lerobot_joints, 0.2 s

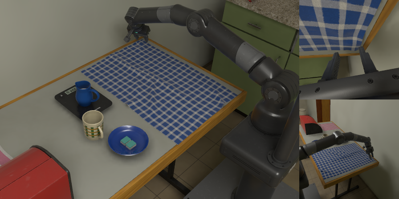R joints 2 70 6 43 -40 62 -93, 882 -98 39, 18 -48 -86, 93 36 -1, 46. Camera -289 1134 1077, 50 -57 -66, -72 -69 5
{"j1.pos": 1.5, "j2.pos": 69.9, "j3.pos": 6.3, "j4.pos": 42.9, "j5.pos": -40.4, "j6.pos": 62.0, "j7.pos": -93.0, "grip.pos": 42}

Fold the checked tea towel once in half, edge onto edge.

{"j1.pos": 2.6, "j2.pos": 72.3, "j3.pos": 6.8, "j4.pos": 40.2, "j5.pos": -39.7, "j6.pos": 62.2, "j7.pos": -94.2, "grip.pos": 42}
